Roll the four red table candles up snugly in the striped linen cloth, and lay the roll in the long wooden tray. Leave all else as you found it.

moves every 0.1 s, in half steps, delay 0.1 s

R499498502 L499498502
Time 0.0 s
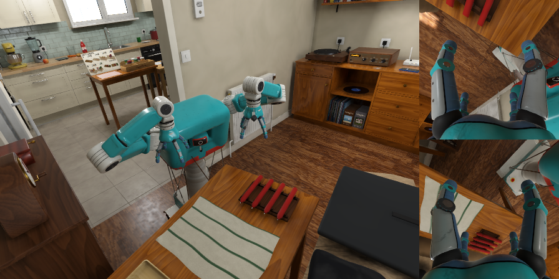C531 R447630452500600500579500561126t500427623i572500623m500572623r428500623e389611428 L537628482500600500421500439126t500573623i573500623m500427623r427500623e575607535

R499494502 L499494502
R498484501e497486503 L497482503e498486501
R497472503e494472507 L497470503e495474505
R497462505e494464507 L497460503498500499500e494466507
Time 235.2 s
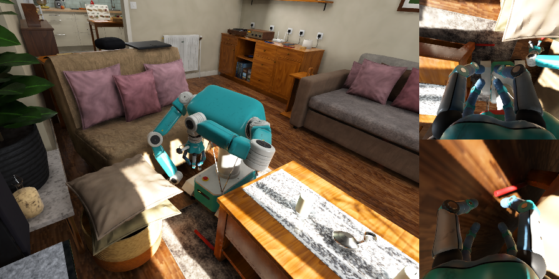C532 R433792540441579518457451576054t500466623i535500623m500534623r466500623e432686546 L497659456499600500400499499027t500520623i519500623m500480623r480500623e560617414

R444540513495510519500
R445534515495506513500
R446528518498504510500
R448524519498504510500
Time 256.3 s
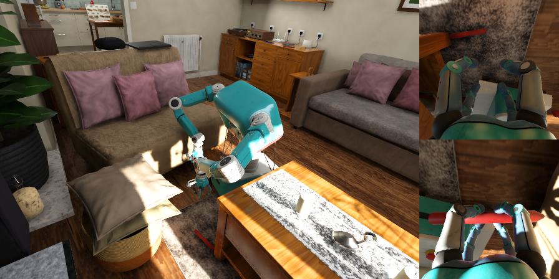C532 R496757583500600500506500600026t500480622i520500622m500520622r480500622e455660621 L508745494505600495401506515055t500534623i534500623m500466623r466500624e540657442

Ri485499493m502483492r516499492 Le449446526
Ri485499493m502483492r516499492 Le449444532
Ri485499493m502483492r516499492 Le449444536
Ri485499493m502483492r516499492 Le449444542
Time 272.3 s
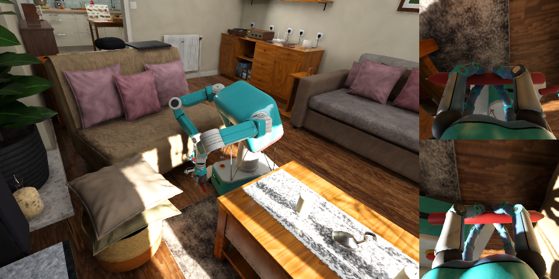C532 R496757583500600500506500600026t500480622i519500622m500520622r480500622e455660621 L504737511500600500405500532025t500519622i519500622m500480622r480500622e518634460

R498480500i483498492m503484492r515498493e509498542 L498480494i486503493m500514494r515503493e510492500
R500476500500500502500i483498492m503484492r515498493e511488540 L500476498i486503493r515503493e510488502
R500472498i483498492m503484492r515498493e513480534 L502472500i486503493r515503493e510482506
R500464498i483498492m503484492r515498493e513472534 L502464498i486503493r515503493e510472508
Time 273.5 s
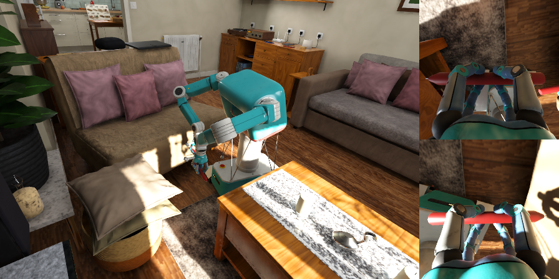C532 R495733583499600500506500600026t500480622i519500622m500520622r480500622e462642632 L503713510499600500405499532025t500519622i519500622m500480622r480500622e529617456

R502458500500500500500i483498492m503484492r515498493e513458526 L502458500i486504493r516503493e503460518
R502462500i483498492m503484492r515498493e513458524 L502462498i486504493r515504493e501462518
R502460500i483498492m503484492r515498494e511458524 L502462498i486504493r516504493e501462518
R502462498i483498492m503484492r515498494e511460524 L500462500i486504493r516504493e501464518
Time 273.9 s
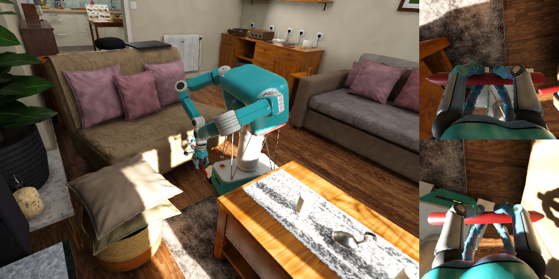C532 R495725583499600499506501600026t500480622i519500622m500520622r480500622e465633634 L503705511499600500405499532025t500519622i519500622m500480622r480500622e532608457

R502462498i483498491m503484492r515498493e511460522 L502462500i486504493r516504493e501464518
R502460498i483498492m503484492r515498493e511458524 L502460498i486504493r516504493e499462518
R502460498i483498492m503484492r515498493e511458524 L502460498i486504493r516504492e499462518
R502462500i484498492m503484492r515498493e511460524 L502462500t500487493i486504493r516504492e499462520
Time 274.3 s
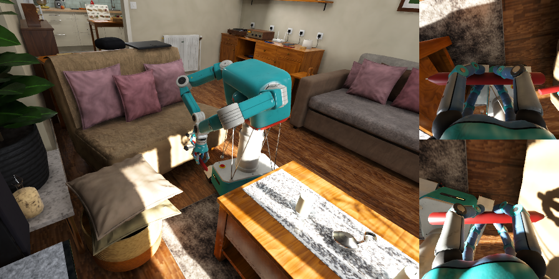C532 R495715582499600499506501600026t500480622i519500622m500520622r480500622e468624636 L503695511499600500405499532025t500519622i519500622m500480622r480500622e535600458

R502462500i484498492m503484492r515498493e511460524 L502464500i486504493r516504492e497464520
R502458500i483498492m503484492r515498493e509458524 L502460500i486504493r515504493e497462518
R500462498i483498492m503484492r515498493e509460524 L502464498t500489494i486504493r516504493e497464518
R500466498i483498492m503484492r515498493e511462524 L500464498i486504493r516504492e497466520
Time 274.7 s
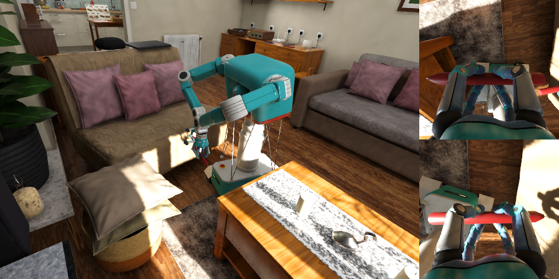C532 R495706583499600500506501600026t500480622i519500622m500520622r480500622e470615637 L503686511499600500405499532025t500518622i519500622m500480622r480500622e538592459

R502462500i484498492m503484492r515498493e511458524 L502460500t500488494i486504493r516504493e497462520
R502456500i484498492m503484492r515498493e509456524 L502456500i486504493r516504493e497460520
R502460500i483498492m503484492r515498493e509458524 L502462498i486504493r516504493e495462520
R502462498i483498492m503484492r515497493e509460524 L502462498i486504493r516504492e495464520
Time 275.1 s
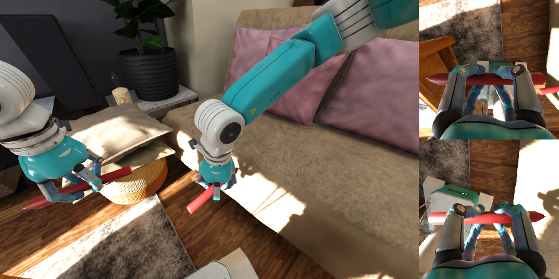C541 R502588302499600501600501498026t500480622i519500622m500520622r480500622e556498327 L430568292500600501529499596025t500518622i519500622m500480622r480500622e380475253

R498458498i483498492m503484492r515497493e524458492 L500460496i486504493m499513494r516504492e520462506
R500458496i484498492m503484492r515497493e524458492 L500460496i486504493r516504492e520462506
R500460498i484498492m503484492r515497493e524458492 L498460498500500500500i486504493r516504493e520462508
R500462500i483498492m503484492r515497493e524460494 L498462498i486504493r516504493e520464508
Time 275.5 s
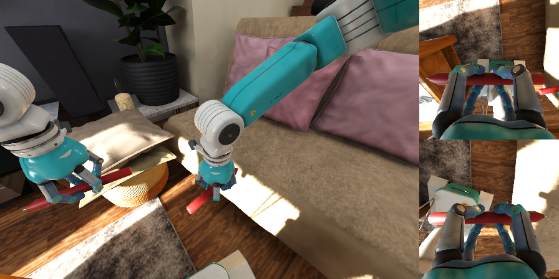C540 R502583300499600501600501498026t500480622i519500622m500520622r480500622e557494323 L430564290500600501529499596025t500518622i519500622m500480622r480500622e381471250

R500462498i483497492m503484492r515497493e526462494 L500462500i486504493r516504493e520466508
R498464498i483497492m503484492r515497493e524462494 L500464498500500500500i486504493r516504492e520466508
R498462498498500500500i484497492m503484492r515497493e524462494 L498462498i486504493r516504492e520464508
R498462498i484497492m503484492r515497493e526462494 L498462498i486504493r516504492e518464508
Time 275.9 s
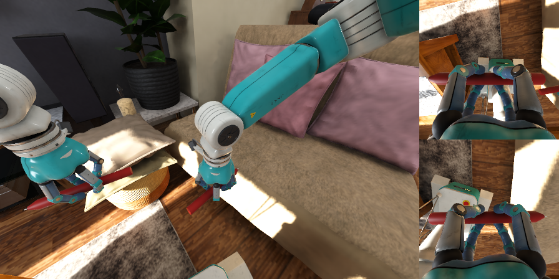C540 R505588305500600501600501499026t500480622i519500622m500520622r480500622e561498327 L434568295500600501528500596025t500518622i519500622m500480622r480500622e385477252

R500464498i483497492m503484492r515497493e526464494 L500464498i486504493r516504492e520466508
R500462498i483497492m503484492r515497493e526462494 L500464498i486504493r516504492e520466508
R498460498i484497492m503484492r515497493e526462494 L498460498i486504493r516504492e518464508
R498462496i484497492m503484492r515497493e526464494 L498462498i486504493r516504492e518466508
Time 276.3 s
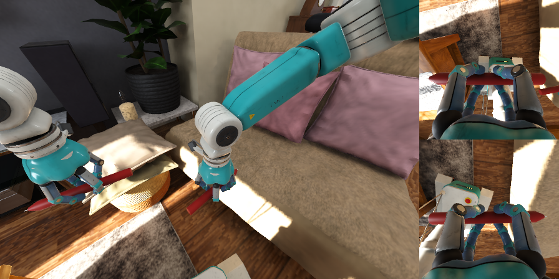C541 R502591304500600500600500497026t500480622i519500622m500520622r480500622e559501323 L430571294500600500529500596025t500518622i519500622m500480622r480500622e381479250

R498468496i483497492m503484492r515497493e526468492 L498468496i486504493r516504492e520472510
R500474498i483497492m503484492r515497493e524470490 L500474498i486504493r516504492e522476510
R500480498i484497492m503484492r515497493e526478492 L500482498i486504493r516504492e522482512
R498486498i484497492m503484492r515497493e526488496 L498488498i486504493r516504492e518492512
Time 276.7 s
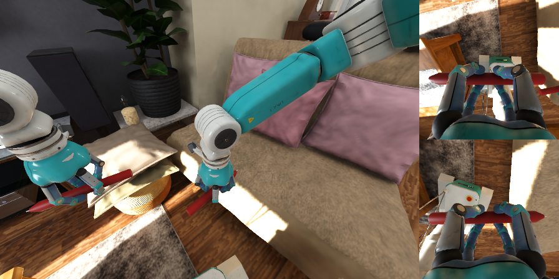C540 R502590299500600500600500497026t500480622i519500622m500520622r480500622e560501316 L430570289500600500530500595025t500518622i519500622m500480622r480500622e382480244

Rt500510496i483497492m503484492r515497493e526498498 L498494498498500500500i486505493r516504492e516500512
Ri483497492m503484492r515497493 L498498498i486505493r516504492
Ri484497492m503484492r515497492 Li486505493r516505492
Ri484497492m503484492r515497492 Li486505493r516505492
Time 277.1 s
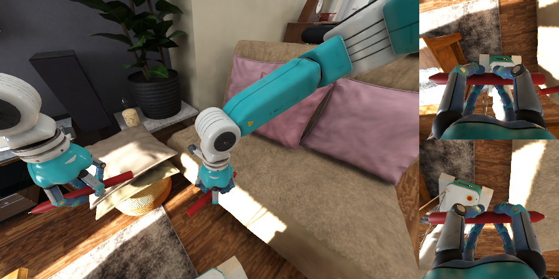C540 R505592305499600500600501497026t500480622i519500622m500520622r480500622e564505322 L434573296500600499530501596025t500518622i519500622m500480622r480500622e386484250

R500500500500500498500t500511495i484497492m503484492r515497493 Li486505493r516505492
Ri484497492m503484492r515497493 Li486505493r516505492
R494474508500504500500i484497492m503484492r515497493 L490474502i486505493r516505492
R486434526500510500500i484497492m503484492r515497493 L476432508502502498500i486505493r516505492
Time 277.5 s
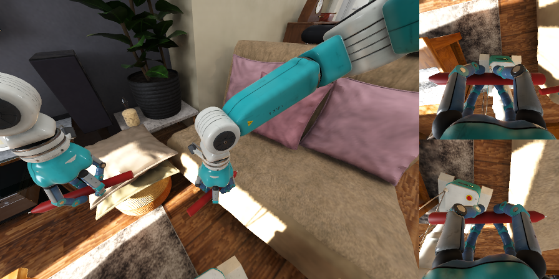C541 R501588300500600500600500497026t500480622i519500622m500520622r480500622e559501316 L429568290500600499530501595025t500518622i519500622m500480622r480500622e381480245

R482408536500512500500i484497492m503484492r515497493 L468404510502504498500i486505493r516505492
R482404534500514500500i484497492m503484492r515497493 L470396508500504500500i486505493r516505492
R482406534500514500500i484497492m503484492r515497493 L470396506i486505493r515505492
R482406536500514498500i484497492m503484492r515497493 L468398506500504500500i486505493r515505492
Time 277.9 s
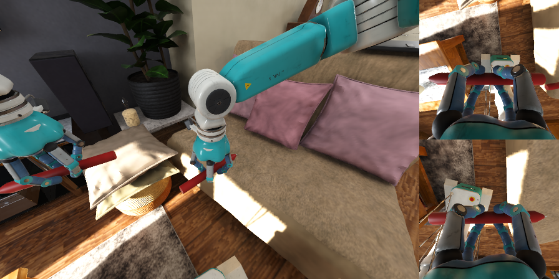C540 R503574312500600500599500488026t500480622i519500622m500520622r480500622e565495326 L428554298500600500532499595025t500518622i519500622m500480622r480500622e380472247

R480406536500514498500i484497492m503484492r515497493 L468398508i486505494r515505493
R480404536500514500500i484497492m503484492r515497493 L470398510500502500500i486505494r515505493
R480404534500514500500i484497492m503484492r515497493 L478398510500502500500i486505493r515505493
R480404532500514500500i484497492m503484492r515497493 L488396508i486505493r515505493e520436512
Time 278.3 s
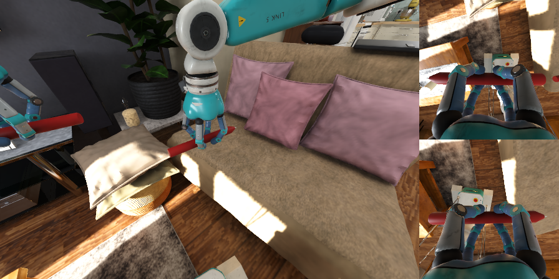C540 R499556320500600500598500479026t500480622i519500622m500520622r480500622e565483330 L423534300500600501533499594025t500518622i519500622m500480622r480500621e376460242

R478404530500514498500i484497492m503484492r515497493 L498396504i486505493r515505493
R480404530500512498500i484497492m503484492r515497493 L506396502i486505493r515505493
R482406524500510500500i484497492m503484492r515497493 L508396502i486505493r515505493
R482406518i484497492m503484492r515497493 L510396504i486505493r515505493
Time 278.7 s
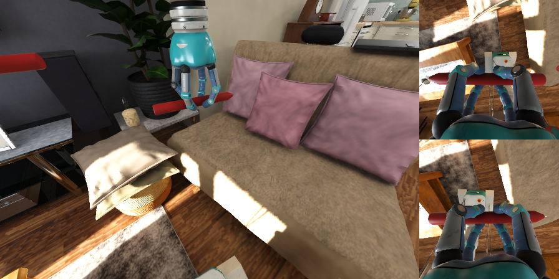C541 R491530321501600499595499469026t500480622i519500622m500520622r480500622e558467325 L416507296500600501535499594025t500518622i519500622m500480622r480500621e372443234

R482404510502504500500i484497492m503484492r515497493 L512394504i486505493m499512495r515505493
R482400504i484497492m503484492r515497493 L514392502500502500500i486505493m499512495r515505493
R482398502i484497492m503484492r515497493 L512392502i486505493m499512495r515505493
R482398500i484497492m503484492r515497493 L508396504i486505493m499512495r515505493
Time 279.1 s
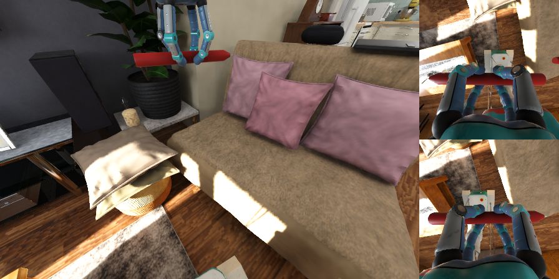C540 R492513331500600500594500465026t500480622i519500622m500520622r480500622e559460331 L424487303500600501534499594025t500518622i519500621m500480622r480500621e381437239

R482400500i484497492m503484492r515497493 L504426504i486505493m499512495r515505493
R484402500i484497492m503484492r515497493e514446490 L502470500i486505493m499512495r515505493
R484402500i484497492m503484492r515497493e512444488 L498496498t500488494i486505494m499512495r515505493e530486524
R482400498i484497492m503484492r514497493e512430482 Li487505494m499512495r515505493e528486522
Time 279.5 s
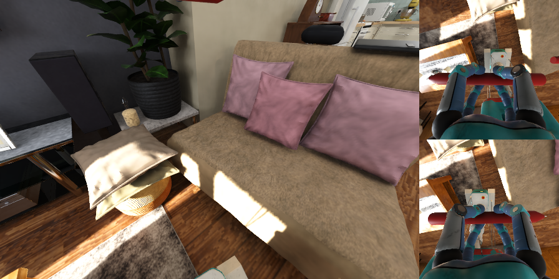C541 R484484326500600500594500465026t500481622i519500622m500520622r480500622e550443323 L421464299500600501535499594025t500518622i518500621m500480622r480500621e380427235

R482400498i484497492m503484492r514497493e512420474 Li486505493m499512495r515505493
R482400502i484497492m503484492r514497493e510424470 Li486505493m499512495r515505493
R480400504i484497492m503484492r514497493e504432468 Li486505493m499512495r515505493
R478398504i484497492m503484492r514497493e498434462 Li486505493m499512495r515505493
